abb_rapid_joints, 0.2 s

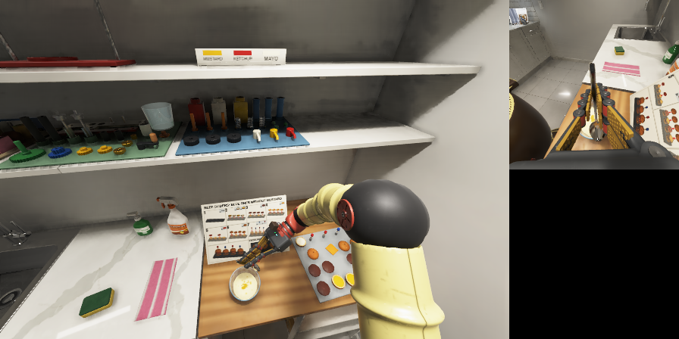R joints 3 7 30 109 52 80 30, 396 201 207, -36 80 -48, 91 42 0, 9. Torso joints 255. Base. Camera 64 189 864, 82 -3 -57, -4 -100 0
MoveAbsJ [2.6,7.1,30.1,108.5,52.5,79.9,30.3], vmax, fine, tool0;
g_MoveTo 8.7;
Set_torso [255.0];
Set_base [0.0,0.0,0.0];

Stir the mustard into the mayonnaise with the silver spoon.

MoveAbsJ [-1.1,6.2,31.5,111.0,56.7,79.4,28.9], vmax, fine, tool0;
g_MoveTo 0.2;
Set_base [0.2,-0.1,0.0];
